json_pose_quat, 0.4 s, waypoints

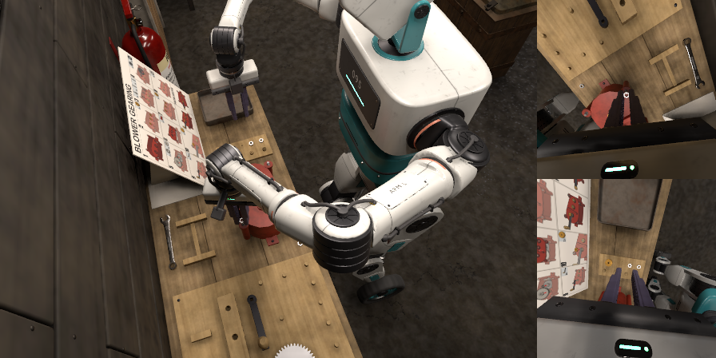R 393 -217 969, 0 0 -100, -100 -3 0, 24. L 469 103 935, 0 0 -100, 94 -35 0, 12. Base. Camera 459 559 1824, -8 -52 -85, -96 27 -7
{"right": {"position": [0.393, -0.217, 0.969], "rotation": [0.000, -0.719, 0.695, -0.001], "gripper": 0.024}, "left": {"position": [0.469, 0.103, 0.935], "rotation": [0.001, 0.821, 0.571, 0.000], "gripper": 0.012}, "base": [0.000, 0.000, 0.000]}

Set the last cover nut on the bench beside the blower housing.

{"left": {"position": [0.472, 0.152, 0.925], "rotation": [0.000, 0.962, 0.273, 0.001], "gripper": 0.000}, "base": [-0.001, 0.000, 0.000]}
